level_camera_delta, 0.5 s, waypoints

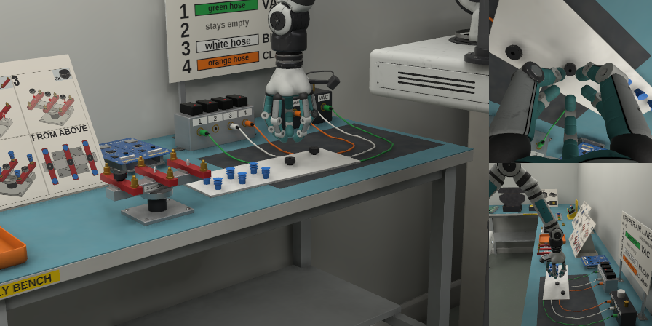R 89 440 1755, 0 100 0, -95 0 -31, 33, tips 0 -25 147, 24 -7 147, 14 20 147, -14 20 147, -23 -8 147. Camera 1399, -1 28 96, 100 3 0

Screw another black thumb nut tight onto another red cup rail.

R499556501500500500500t500500500i500500500m501500499r501501500l499500499
